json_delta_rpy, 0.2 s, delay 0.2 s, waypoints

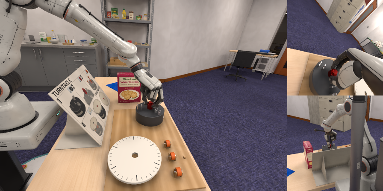R 691 77 848, -2 -3 -100, 89 -46 0, 25, tips 21 44 177, 34 91 178, 9 90 178, -14 61 79, -31 59 72. Base. Camera 561 -543 1208, 13 89 -45, 99 -12 5

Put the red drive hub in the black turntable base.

{"arm": {"position": {"x": -0.7, "y": -0.2, "z": -3.2}, "rotation": {"roll": 0.0, "pitch": 0.1, "yaw": 0.0}, "grip": 0.08, "thumb": {"thumb_x": 0.4, "thumb_y": 13.1, "thumb_z": -3.2}, "index": {"index_x": -1.8, "index_y": -5.0, "index_z": -1.5}, "middle": {"middle_x": -0.4, "middle_y": -6.5, "middle_z": -2.0}, "ring": {"ring_x": -0.2, "ring_y": 0.4, "ring_z": -0.3}, "little": {"little_x": 0.6, "little_y": -0.1, "little_z": 0.5}}, "base": {"forward": 0.2, "left": -0.6, "turn_left": 0.0}}
